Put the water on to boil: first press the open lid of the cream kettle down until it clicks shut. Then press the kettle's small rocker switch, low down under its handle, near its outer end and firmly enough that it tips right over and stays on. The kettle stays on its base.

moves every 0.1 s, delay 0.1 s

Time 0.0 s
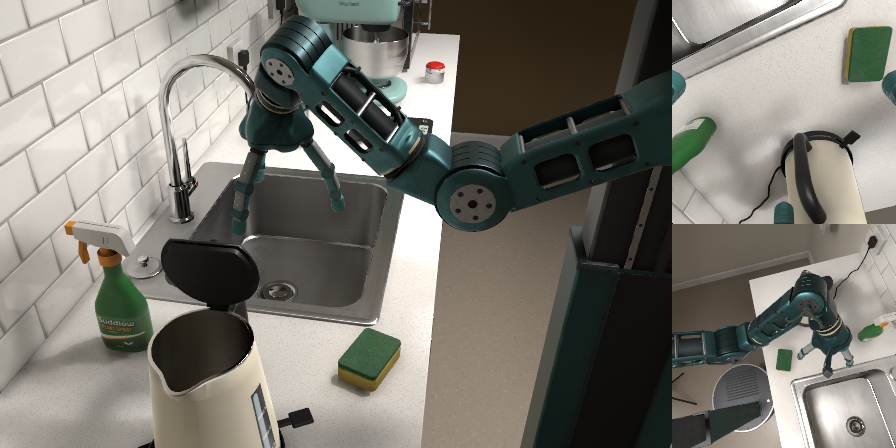C532 R479612444498600501544502410148t500416653i573542653m427542653e541593419

hold
Rt500508503i497498502m503498502
Rt500538510i483490507m517490507
Rt500571507i464479510m536479510
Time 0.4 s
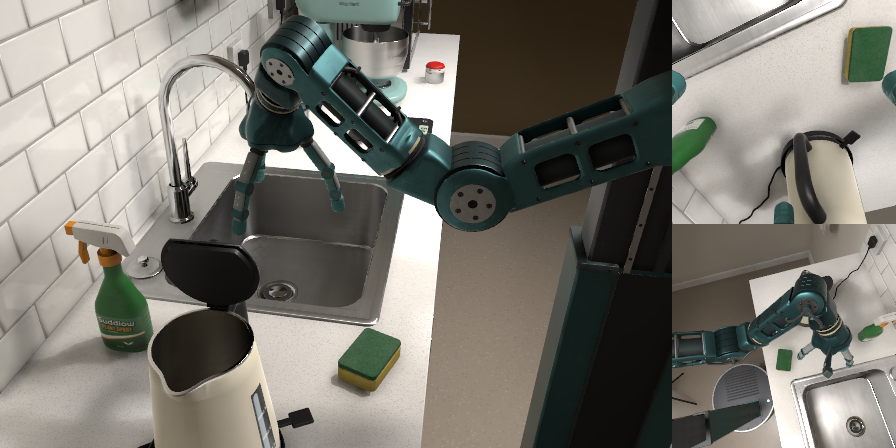C532 R479612444498600501544502410148t500417653i572542653m428542653e541593419

Rt500592489i453473507m547473507
Rt500579475i458476502m542476502
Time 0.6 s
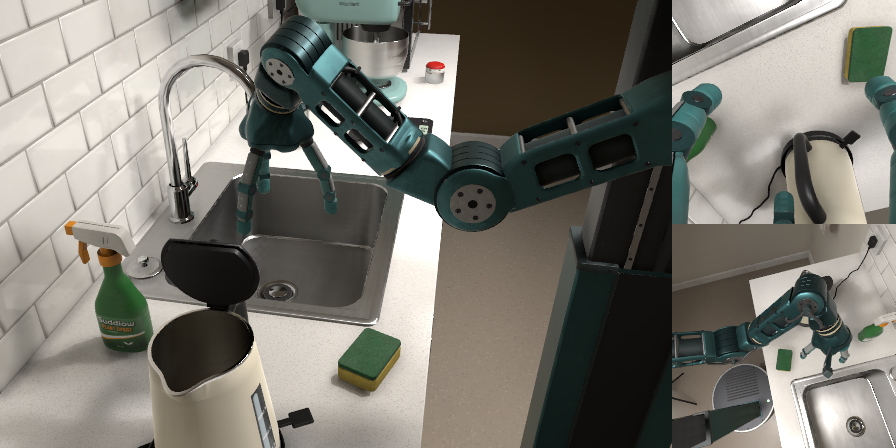C532 R479612444498600501544502410104t500453663i558533659m442533659e541593419

Rt500545478
Rt500517489i495497500m505497500
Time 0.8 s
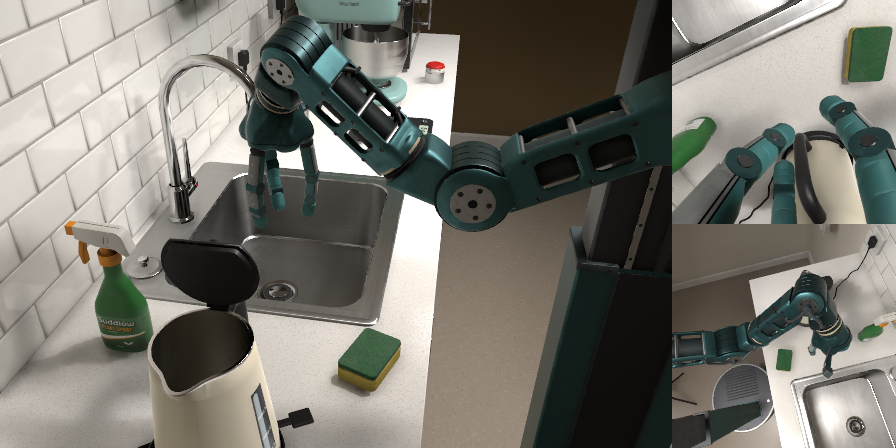C532 R479612444498600501544502410036t500513651i529517663m471517663e541593419

Rt500505496i498499499m502499499
Rt500494504i495497491m505497491
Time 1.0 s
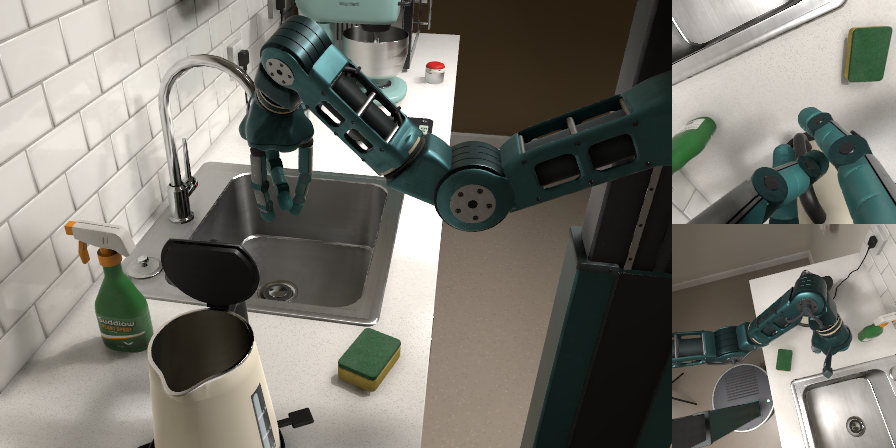C532 R479612444498600501544502410032t500529640i519511662m481511662e541593419

Rt500481511i493496473m507496473
Rt500476512i496498457m504498457
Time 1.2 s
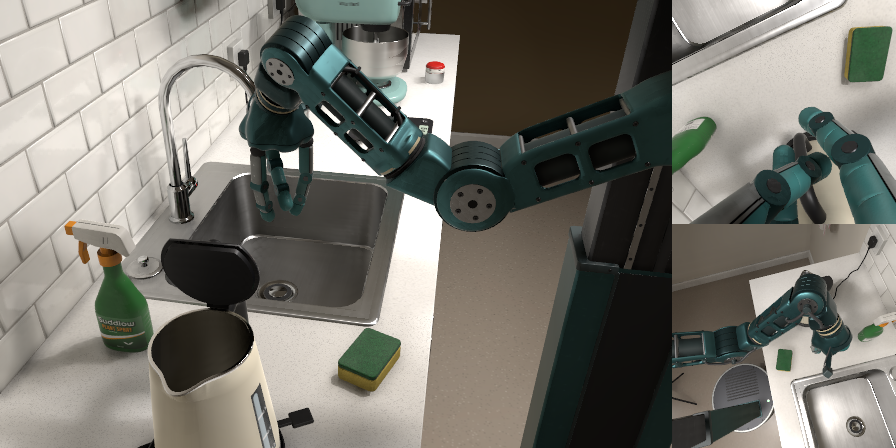C532 R479612444498600501544502410029t500529640i517510660m483510660e541593419

Rt500481508i505503462m495503462
Rt500484507i504502478m496502478
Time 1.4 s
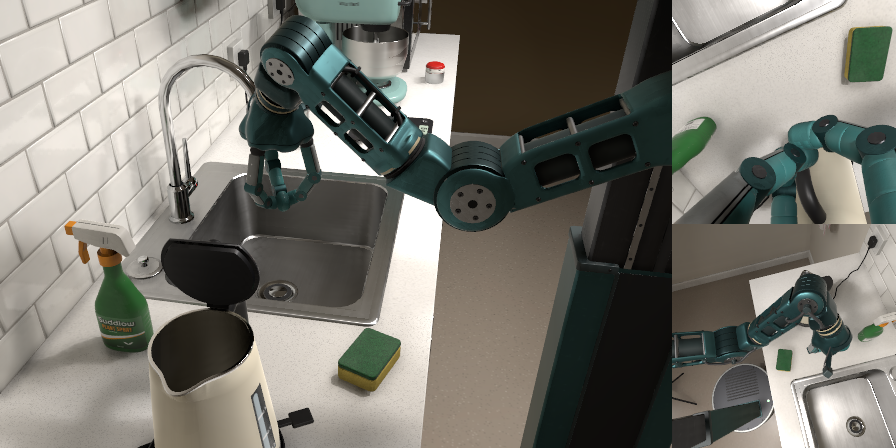C532 R479612444498600501544502410016t500521644i513507639m487507639e541593419

Ri502501489m498501489
Rt500493502i502501496m498501496
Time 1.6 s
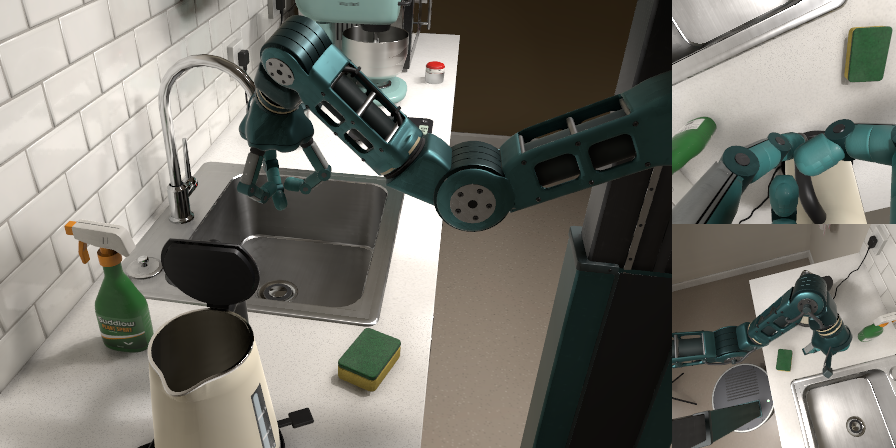C532 R479612444498600501544502410011t500507650i515509617m485509617e541593419

Rt500495502
R501497496498501504500
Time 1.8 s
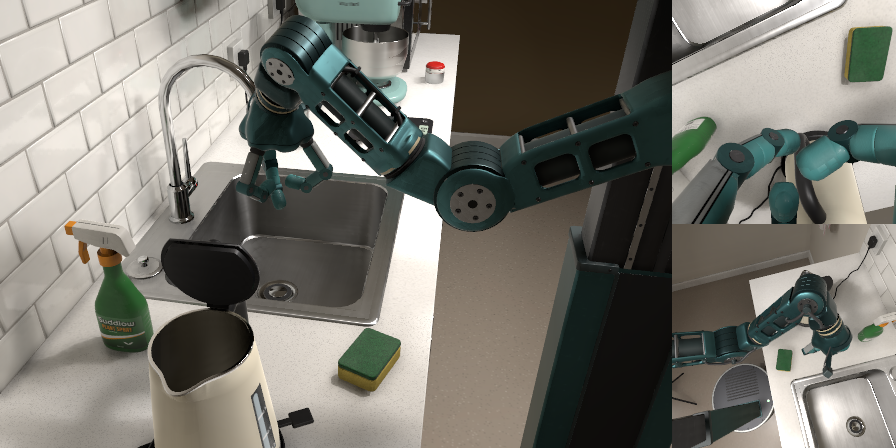C532 R479612444498600501544502410011t500504651i516509614m484509614e541593419

R501492489496503510500
R501488484494505514500
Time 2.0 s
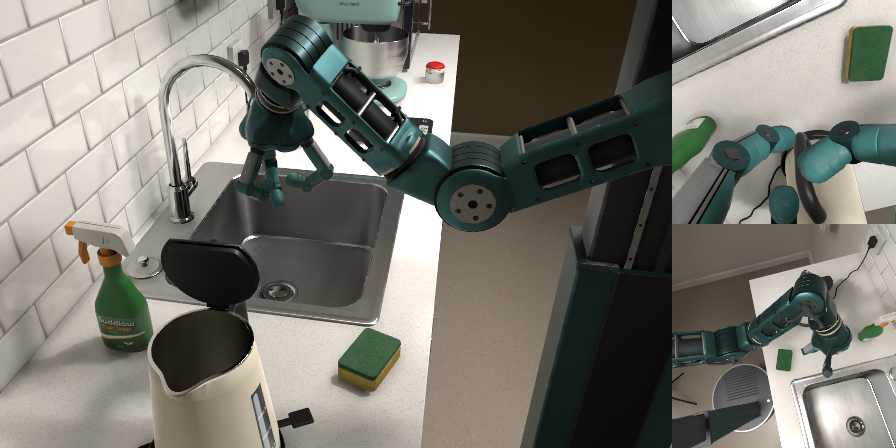C532 R479612444496600500544502410010t500501652i517510613m483510613e542593419

R501487481494505516500
R501487481493504516500
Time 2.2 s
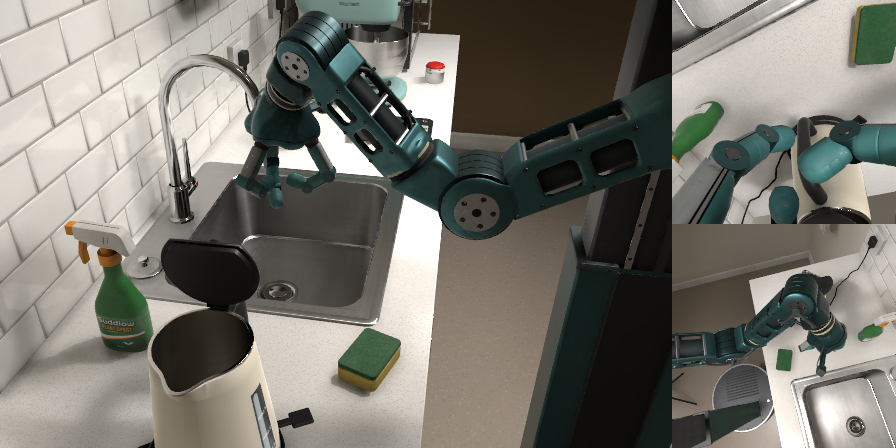C532 R479609441486599496541502409010t500500652i517510613m483510613e543596418

R501488481493505516500
R500488482493505516500
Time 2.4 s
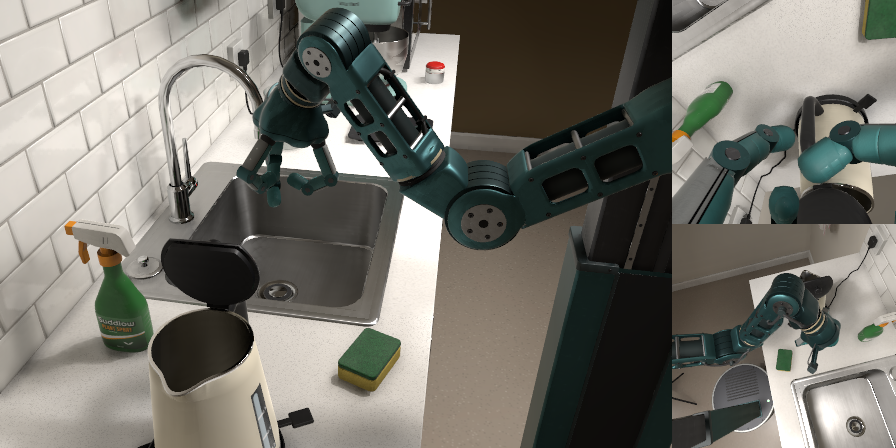C532 R479606437474596492538503407010t500500652i517510613m483510613e545599418

R501488482493505515500
R501488482493505515500
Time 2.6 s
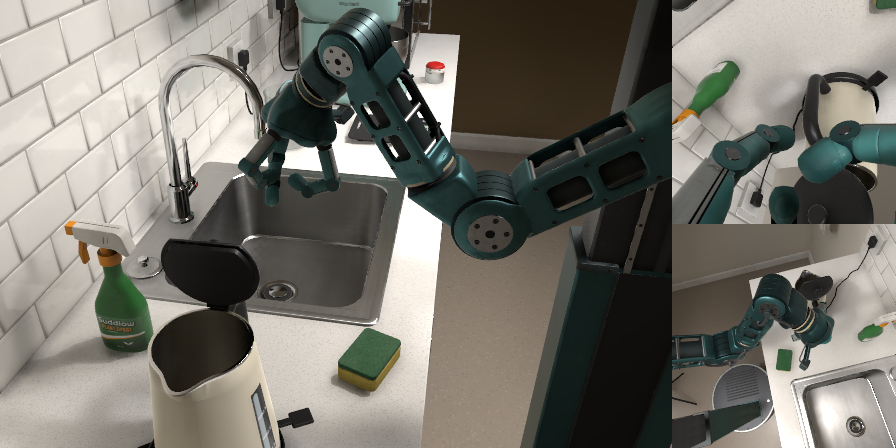C532 R478604433463592489534502406010t500500652i517510613m483510613e547602416

R501488481493504516500
R500489481494504516500
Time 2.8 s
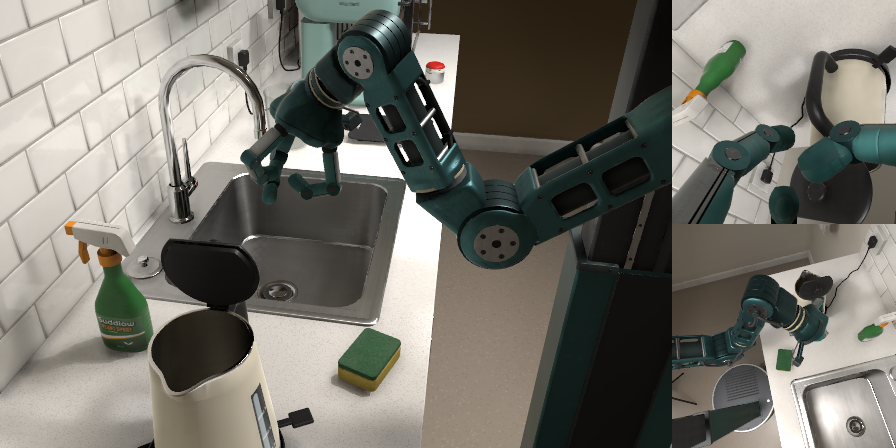C532 R478601429452587486530501405010t500500652i517510613m483510613e549605415

R500488482494505516500
R500489482493505515500
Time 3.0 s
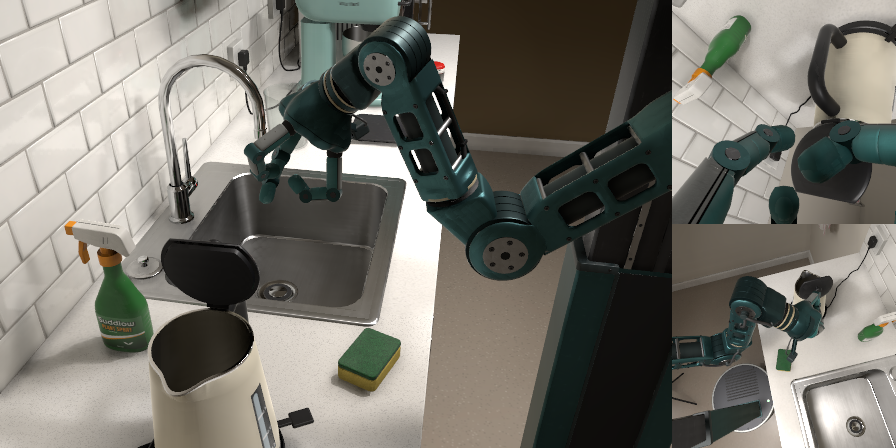C532 R478598425442580484527500404010t500500652i517510613m483510613e552608413

R500490482493504515500
R500492487495503511500
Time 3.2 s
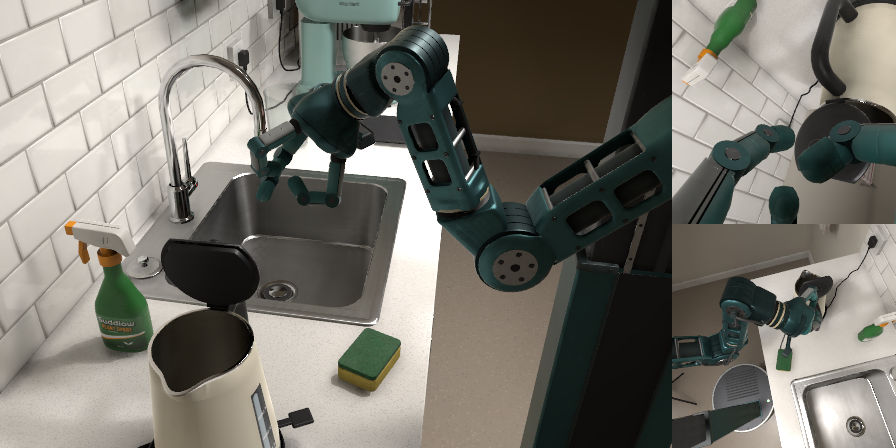C532 R478596421433572483523498403010t500500652i517510613m483510613e554611411

hold
hold
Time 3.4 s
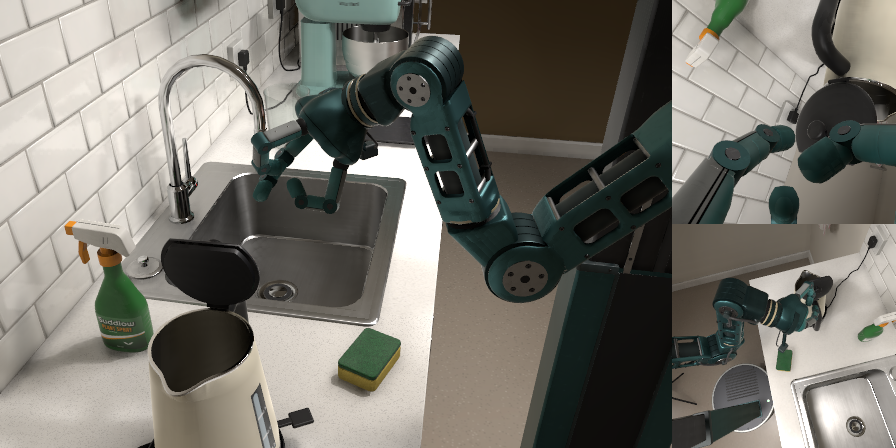C532 R478594418426565482521496402010t500500652i517510613m483510613e556613410

R500500501500500500500
hold
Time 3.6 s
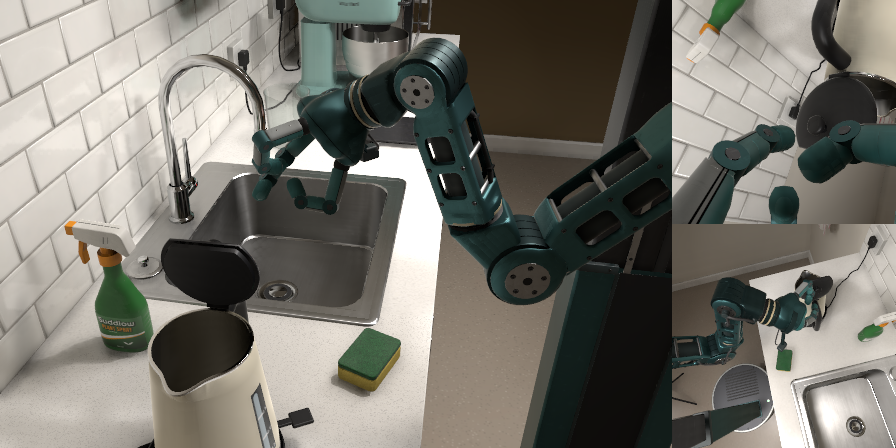C532 R478594418426564481521496402010t500500652i517510613m483510613e557613409

R494505498
R486511494
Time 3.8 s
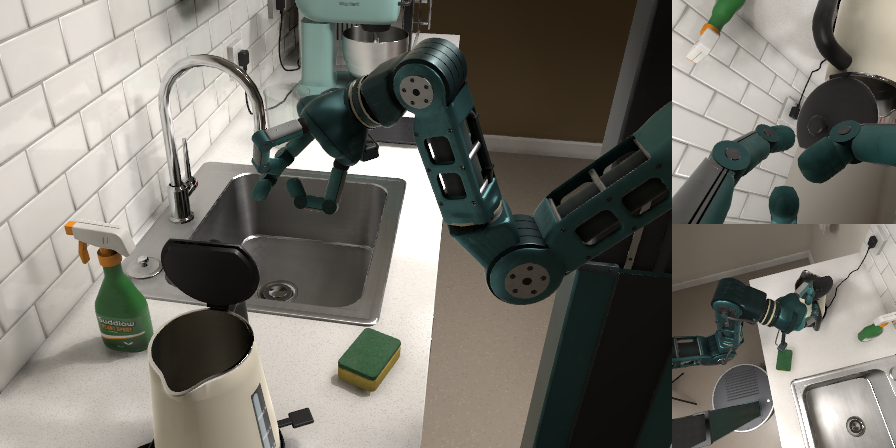C532 R478594418426564481521496402010t500500652i517510613m483510613e557613409

R480515490
R479516486
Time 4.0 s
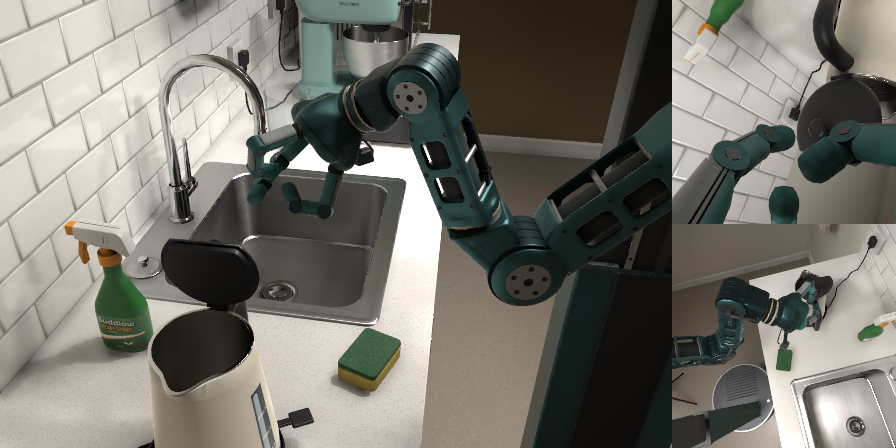C532 R475596417426564481521496402010t500500652i517510613m483510613e557613409

R481515482
R486512479
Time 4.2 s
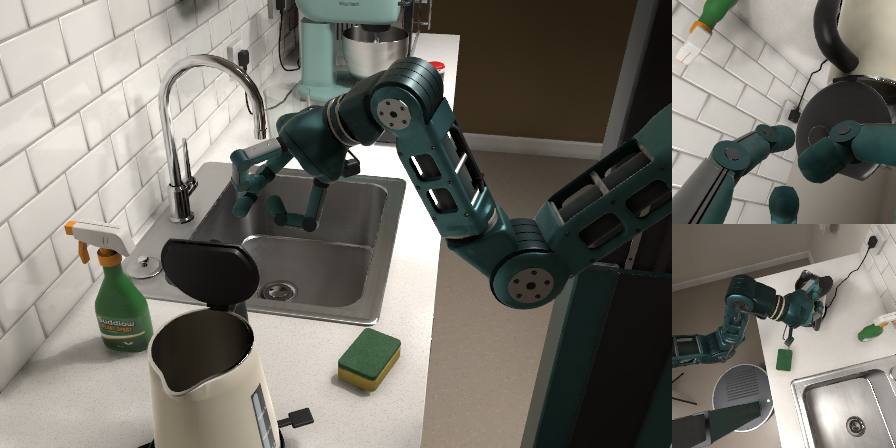C532 R471599414426564481521496402010t500500652i517510613m483510613e557613407

R490506476
R494501474
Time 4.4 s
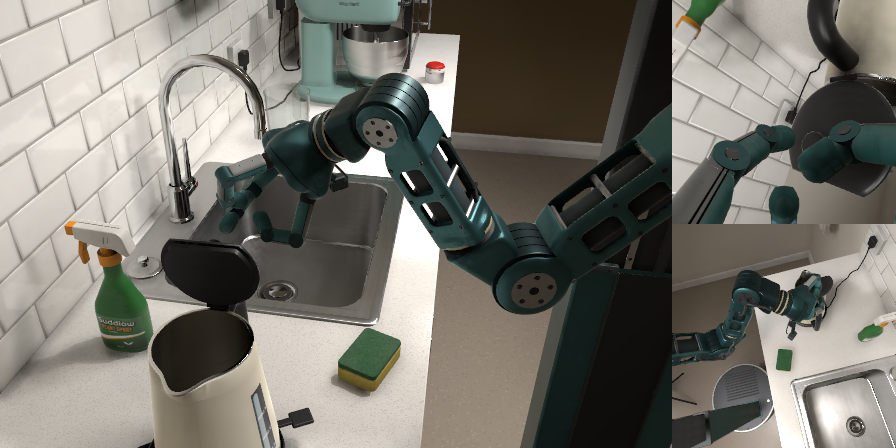C532 R467602410426565481521496402010t500500652i517510613m483510613e557614405

R495499472
R495500468
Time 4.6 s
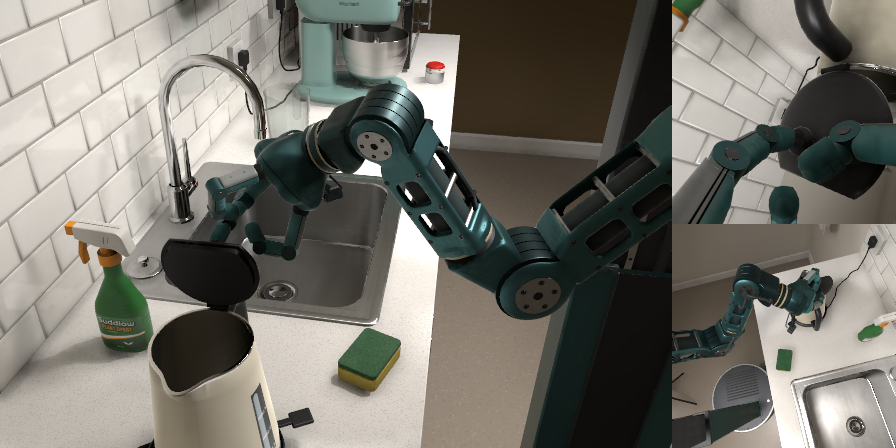C532 R466602405426564481521496402010t500500653i517510613m483510613e557613402

R494504465
R495509465
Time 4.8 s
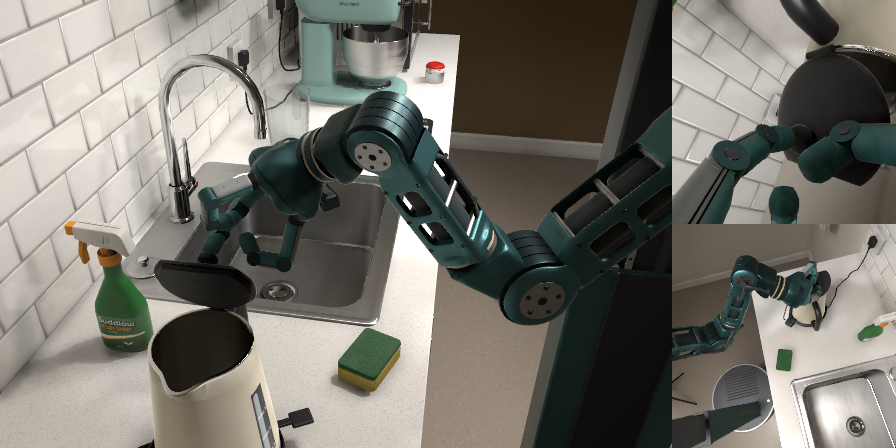C532 R465602398426564481521496402010t500500653i517510613m483510613e556612398

R495513467
R496516471
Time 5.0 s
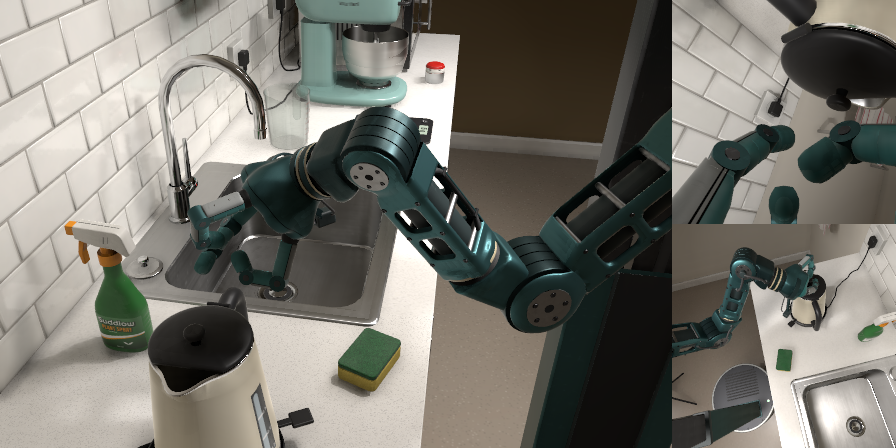C532 R464604391426564482521496402010t500500653i517510613m483510613e556612394

R497517478
R498517488
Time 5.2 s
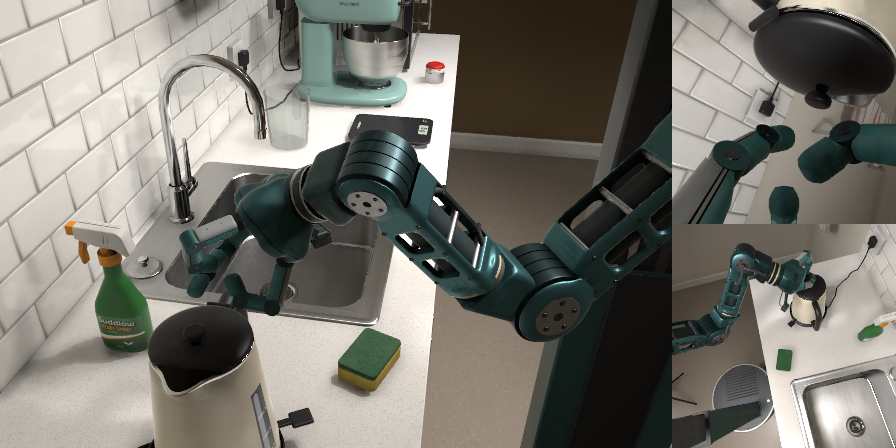C532 R463607384426564482521496402010t500500653i517510613m483510613e557612391

R499515495
R500513499
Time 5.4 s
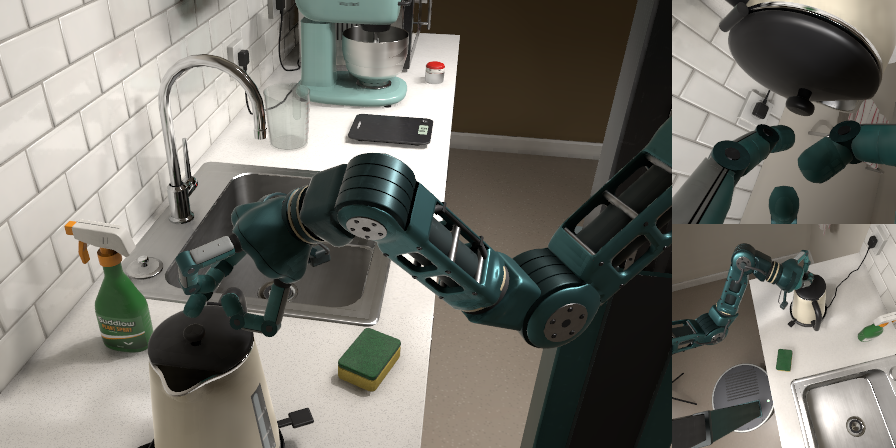C532 R462610381426564482521496402010t500500653i517510613m483510613e559613390

R500508500
R500504500
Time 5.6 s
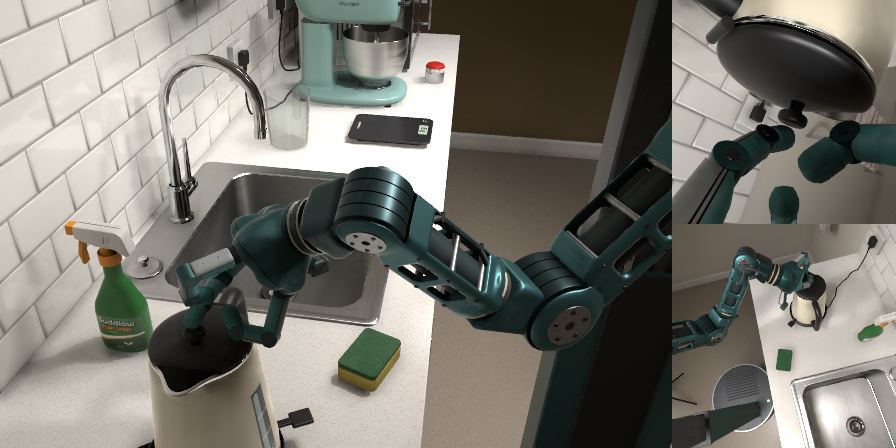C532 R462613381426564482521496402010t500500653i517510613m483510613e560614390

hold
hold
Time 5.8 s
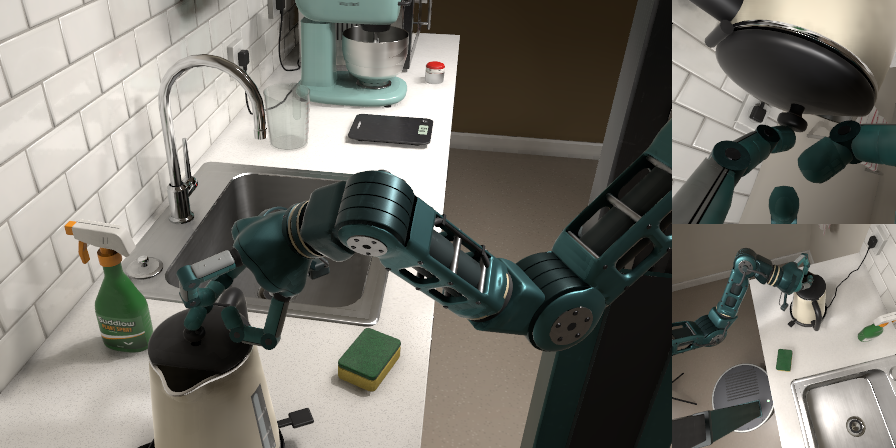C532 R462613381425564481521496402010t500501652i517510613m483510613e560614390

R509495502t500499501
R519488504t500498501
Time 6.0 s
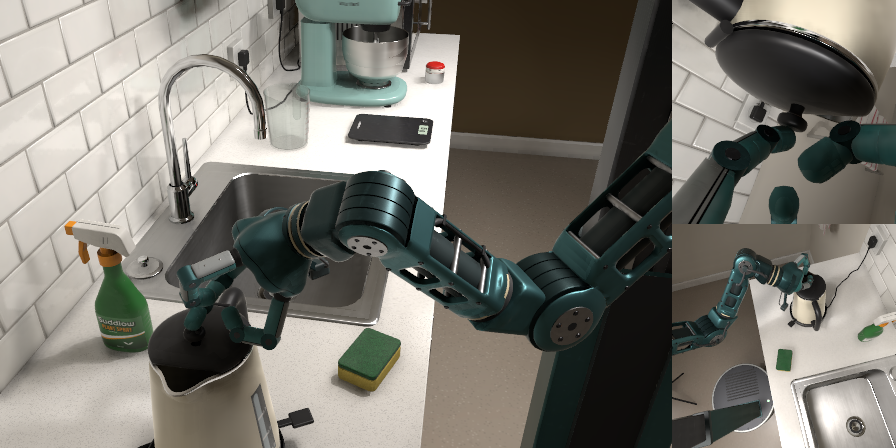C532 R462613381425564481521496402010t500501652i517510613m483510613e560614390

R533490508501501500500t500499500
R544500511
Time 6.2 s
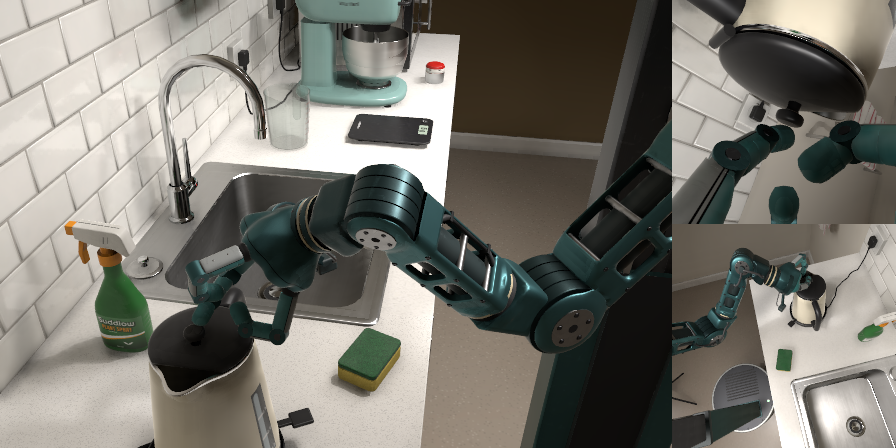C532 R465611382426564481521496402009t500500653i517510613m483510613e561615390

R547515514501501500500
R543527514502501500500
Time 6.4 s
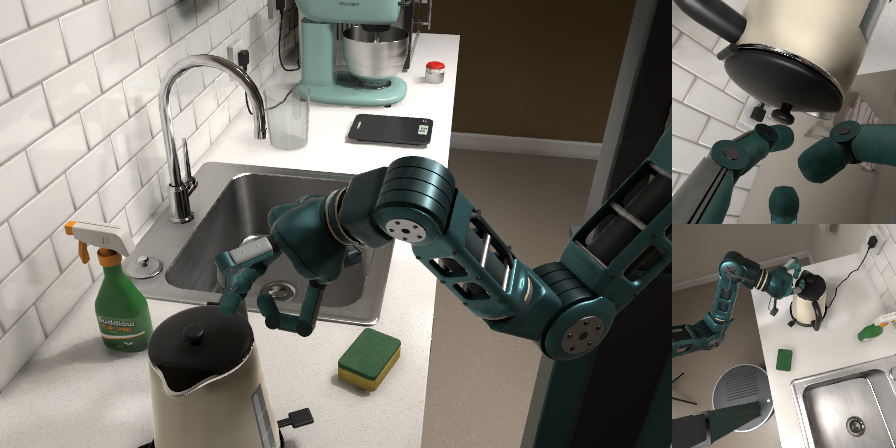C532 R474611384425564483520497402010t500500653i517510613m483510613e566619391

R531540513502502500500
R518548511
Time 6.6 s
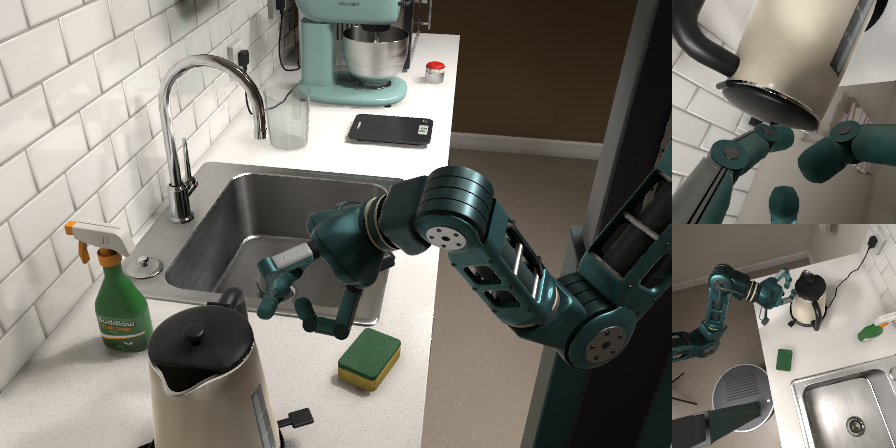C532 R483616387425564484519498402010t500500653i517510613m483510613e575625394

R508553509501501499500
R504554509501502499500
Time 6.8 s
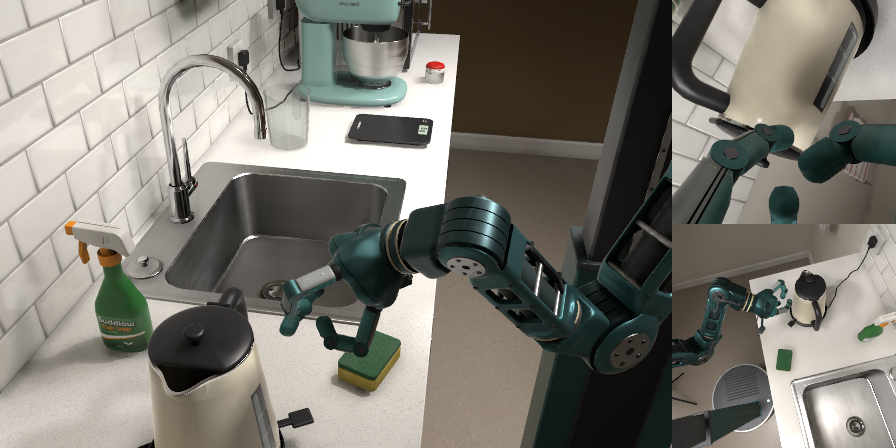C532 R488626390425564485518499402010t500500652i517510613m483510613e583629396

R503553508501502500500
R504550508501501500500
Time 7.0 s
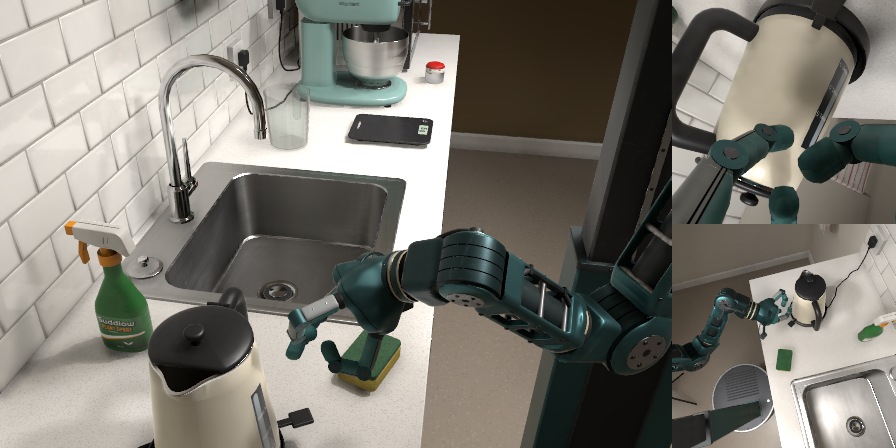C532 R488637391425565487517500401010t500500653i517510613m483510613e589632399

R504541507501501500500
R504530505501501500500
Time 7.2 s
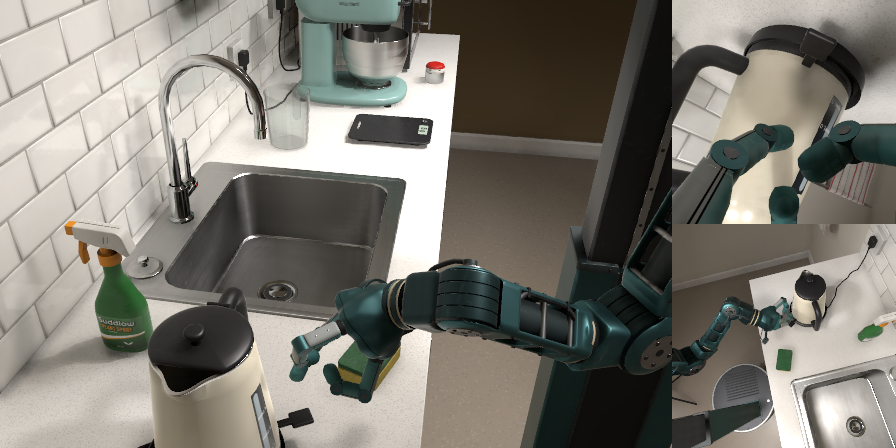C532 R489648393425565488516500401010t500500653i517510613m483510613e594633401

R502516503
R501506501
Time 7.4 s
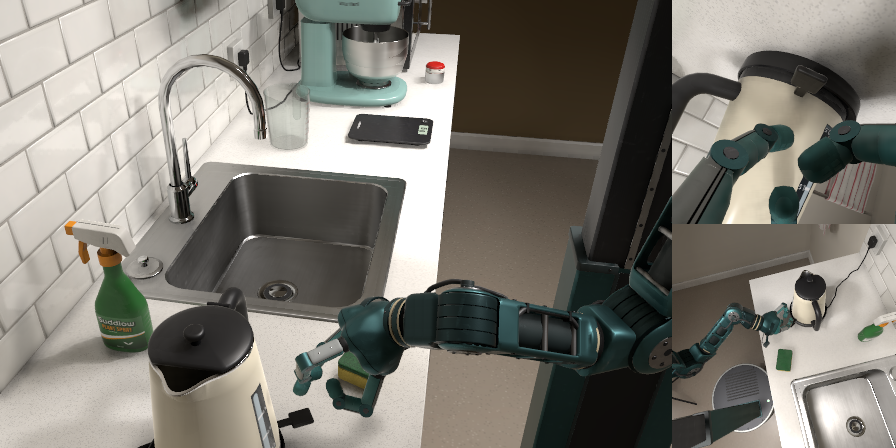C532 R490654394425565489516501401010t500500653i517510613m483510613e597634401

hold
hold
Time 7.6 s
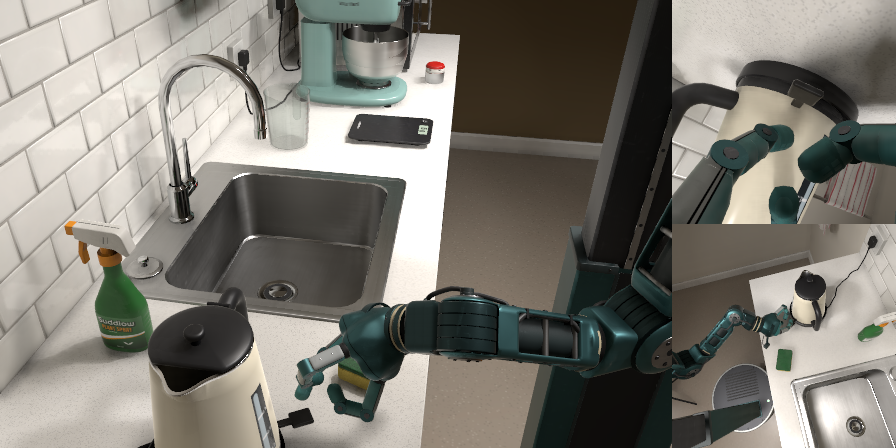C532 R490656395425565489515501401010t500500653i517510613m483510613e598634402

R500509499
R500518500
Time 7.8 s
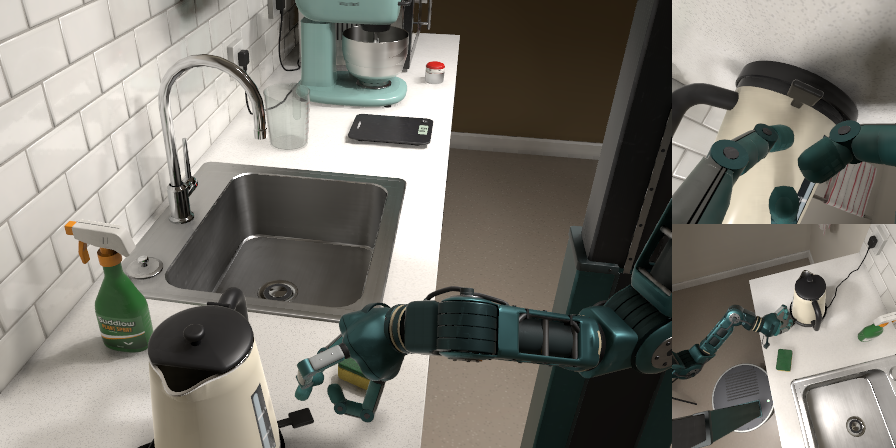C532 R490656395425565489515501401010t500500653i517510613m483510613e598634402

R500521500
R500517500
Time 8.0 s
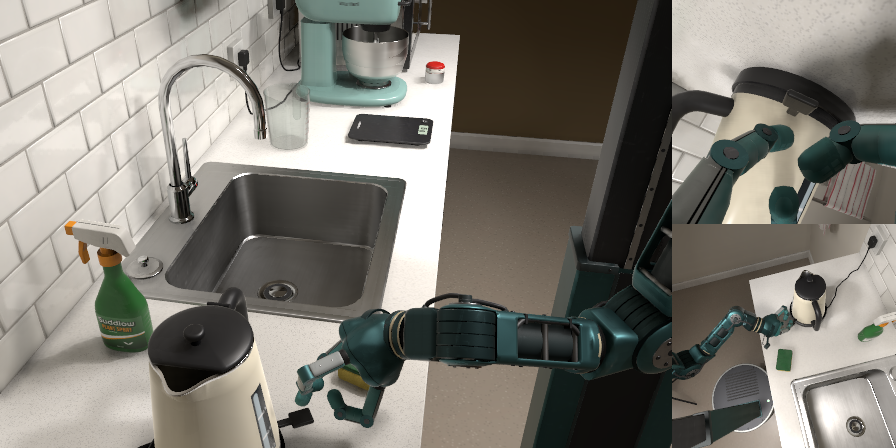C532 R490660394425565489516501401010t500500653i517510613m483510613e598634402

R500514500
R501512500
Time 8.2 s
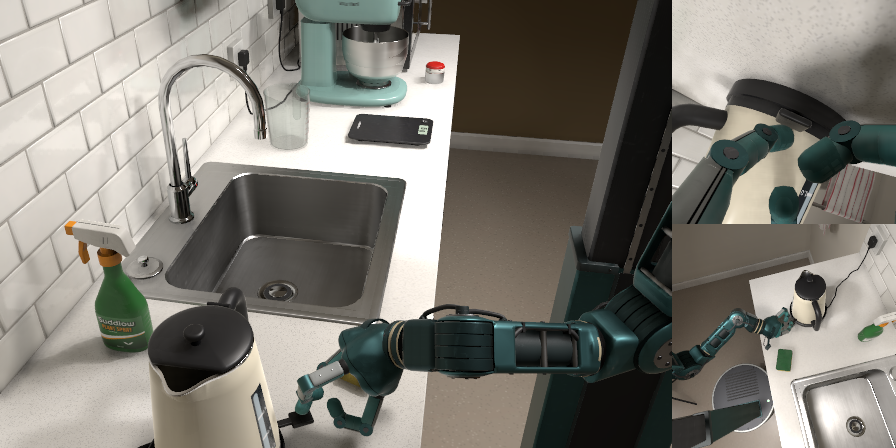C532 R490663395425565489515501401010t500500653i517510613m483510613e599634402

R501508500
hold
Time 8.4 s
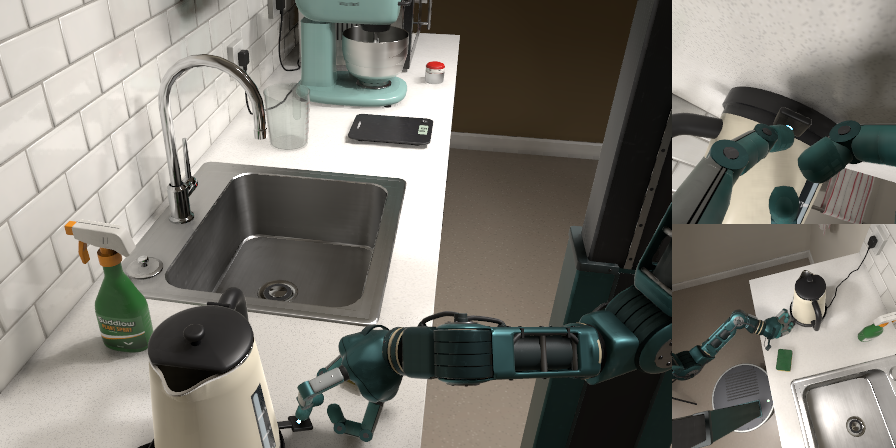C532 R490666395425565489515501401009t500500652i517510613m483510613e599634402

hold
R502491500
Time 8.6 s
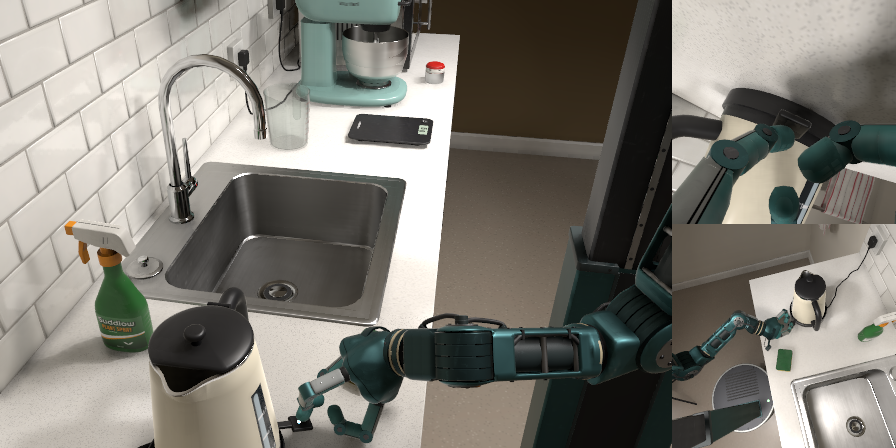C532 R490666395424564489515501401009t500500652i517510613m483510613e599634402

R506477501t500500501
R514463503
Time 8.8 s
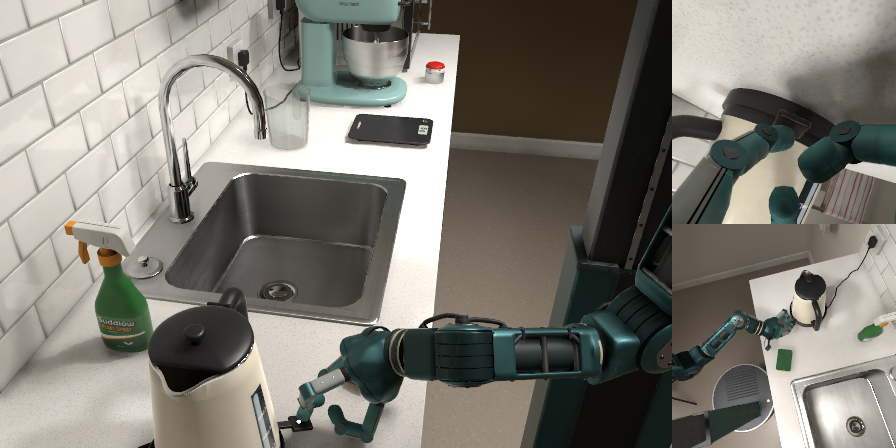C532 R491665395425565489515501401009t500500652i517510613m483510613e599634402

R524458506
R530458508
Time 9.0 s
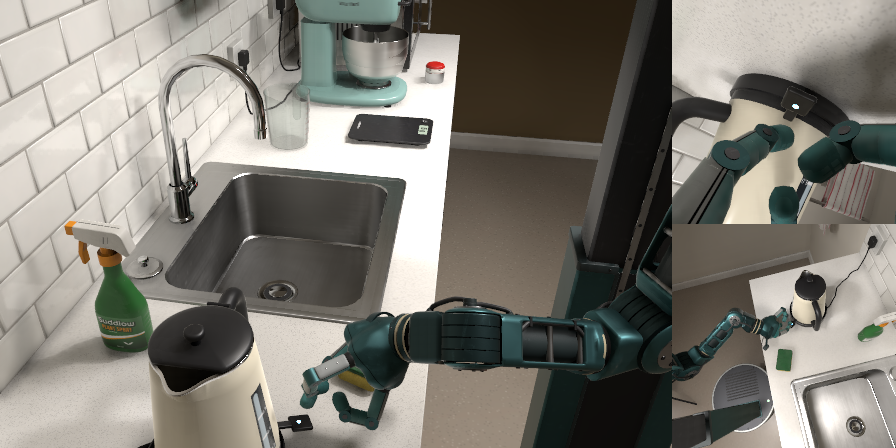C532 R493658395425565489515501401010t500500653i517510613m483510613e601635402

R532462509
R528470507
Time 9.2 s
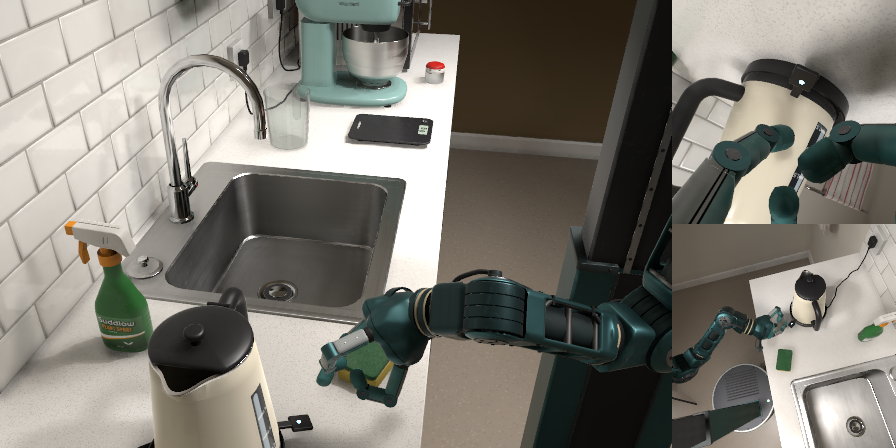C532 R499649397425565489515501401009t500500653i517510613m483510613e604635403

R522478505
R512489503
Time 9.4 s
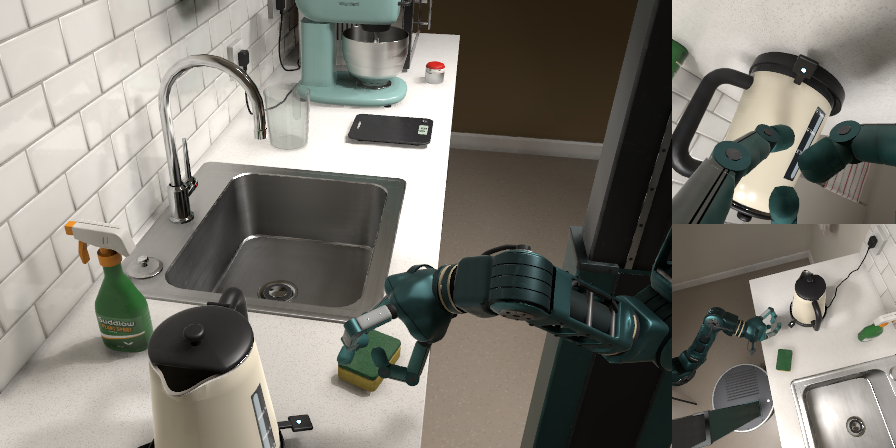C532 R505642398425565489516501401009t500500653i517510613m483510613e607636404

hold
hold
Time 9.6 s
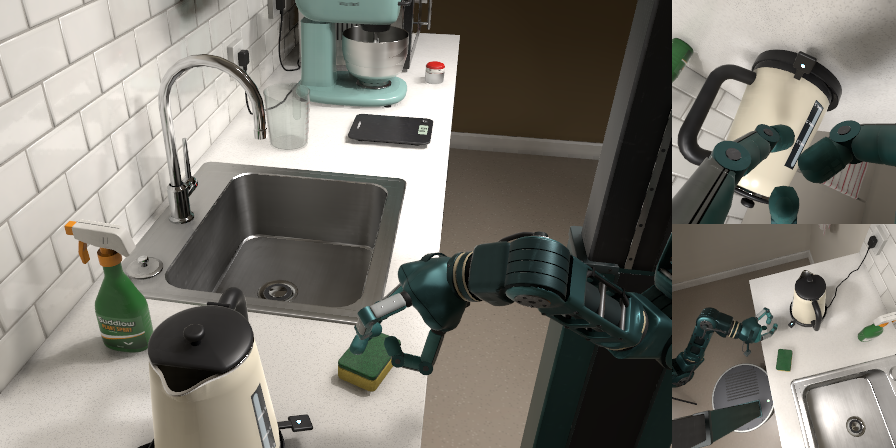C532 R508639399425565489516501401009t500500653i517510613m483510613e608636405

hold
R500499500t500496501i501501504m499501504
Rt500475506i509505521m491505521
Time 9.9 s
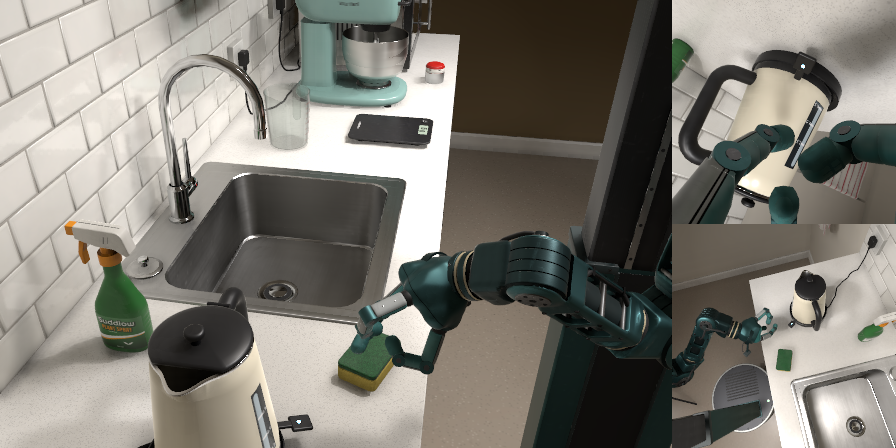C532 R508639399425565489515501401009t500500653i517510613m483510613e608636405

Rt500451508i530517538m470517538
Rt500434501i544525534m456525534
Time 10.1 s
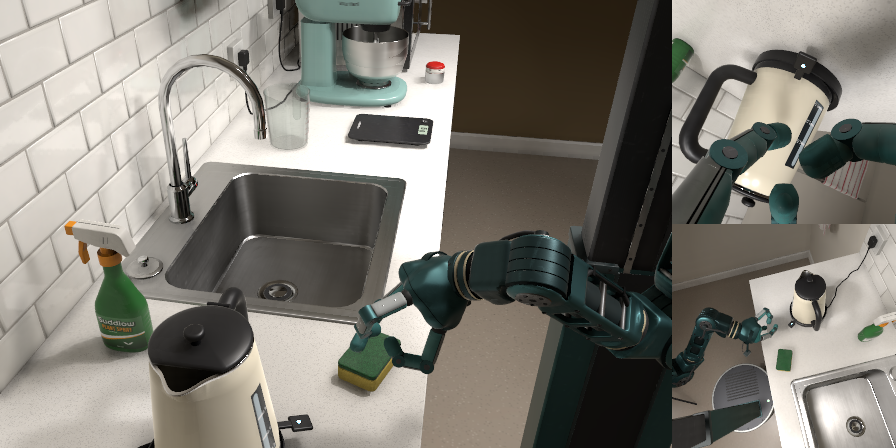C532 R508639399425565489515501401017t500493655i519511620m481511620e608636405

Rt500443494i546526517m454526517
Rt500463491
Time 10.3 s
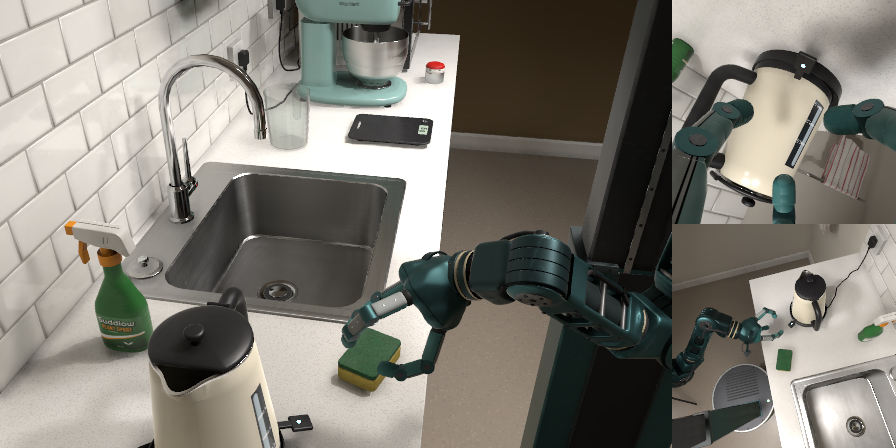C532 R508639399425565489515501401081t500453661i543525650m457525650e608636405

Ri514508499m486508499
hold
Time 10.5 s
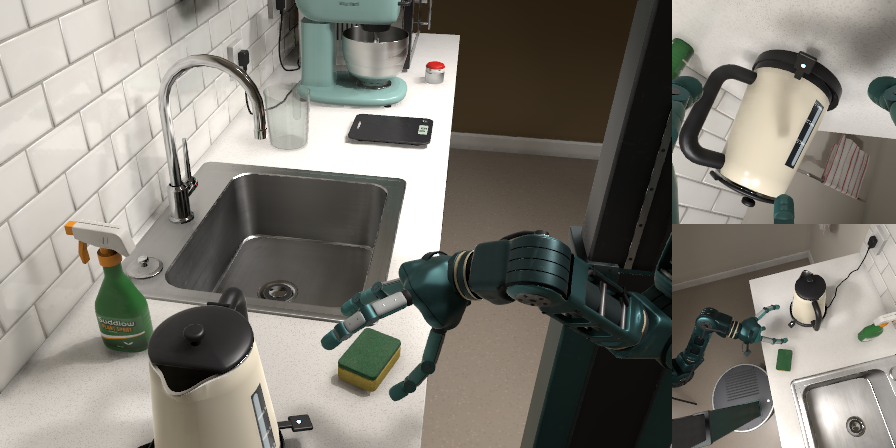C532 R508639399425565489515501401141t500422655i568539653m432539653e608636405

hold
hold
